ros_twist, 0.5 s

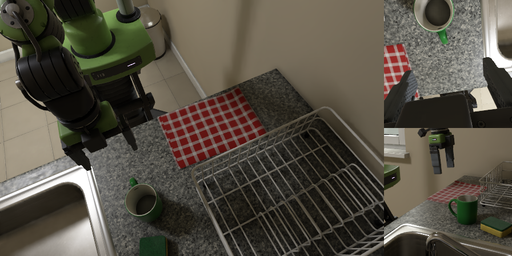R 491 -45 1123, 11 0 -99, 0 -100 0, 94. Camera 772 44 1598, -47 17 -87, 43 90 -5

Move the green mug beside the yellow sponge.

twist: {linear: {x: 0.113, y: 0.024, z: -0.058}, angular: {x: -0.01, y: -0.15, z: 0.00}}
gripper: {position: 0.094}
